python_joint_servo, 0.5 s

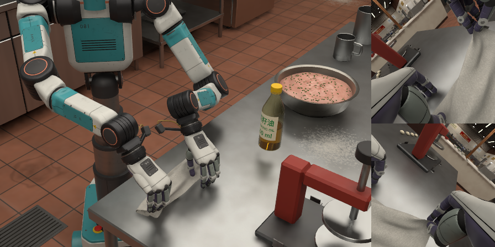R joints 76 -4 -81 45 70 -48 3, 655 158 53, 0 0 -100, 69 72 0, 0, tips 17 46 118, 21 59 122, 4 57 122, -12 53 120, -28 56 107. L joints 21 33 -19 110 10 -92 52, 523 284 15, -1 -1 -100, -87 -50 1, 43, tips 15 -18 122, 21 -76 123, 4 -77 123, -13 -77 119, -28 -78 107. Torso joints 424. Camera 1591 122 914, -83 10 -55, 11 99 1
right.servo_j([1.334, -0.063, -1.416, 0.791, 1.219, -0.842, 0.047])
right.gripper.move(0.000)
right.move_thumb(0.017, 0.046, 0.118)
right.move_index(0.021, 0.059, 0.122)
right.move_middle(0.004, 0.057, 0.122)
right.move_ring(-0.012, 0.053, 0.120)
right.move_little(-0.028, 0.056, 0.107)
left.servo_j([0.369, 0.575, -0.325, 1.927, 0.176, -1.610, 0.900])
left.gripper.move(0.043)
left.move_thumb(0.015, -0.018, 0.122)
left.move_index(0.021, -0.076, 0.123)
left.move_middle(0.004, -0.077, 0.123)
left.move_ring(-0.013, -0.077, 0.119)
left.move_little(-0.028, -0.078, 0.107)
torso.move(0.424)

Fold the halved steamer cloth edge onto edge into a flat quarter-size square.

right.servo_j([1.347, -0.059, -1.415, 0.818, 1.211, -0.860, 0.074])
right.move_thumb(0.017, 0.054, 0.115)
right.move_index(0.020, 0.049, 0.119)
right.move_middle(0.004, 0.054, 0.121)
right.move_little(-0.027, 0.056, 0.108)
left.servo_j([0.380, 0.582, -0.314, 1.963, 0.187, -1.659, 0.895])
left.gripper.move(0.056)
left.move_thumb(0.014, -0.010, 0.123)
left.move_index(0.021, -0.080, 0.123)
left.move_middle(0.004, -0.081, 0.123)
left.move_ring(-0.013, -0.081, 0.119)
left.move_little(-0.028, -0.082, 0.106)
